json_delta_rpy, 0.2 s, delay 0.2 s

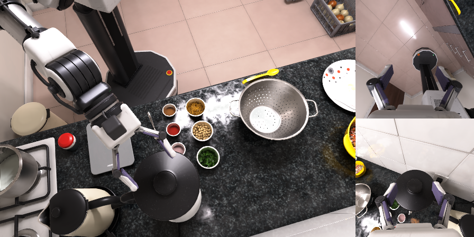R 718 -608 431, 77 -27 -57, -32 -95 0, 81. L 564 247 430, 0 0 -100, 0 -100 0, 96. Camera 829 -641 872, -25 31 -92, 86 50 -7

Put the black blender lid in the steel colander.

{"right": {"position": {"x": 7.9, "y": -2.2, "z": -16.3}, "rotation": {"roll": 0.3, "pitch": -0.4, "yaw": 0.0}, "grip": 0.70}}
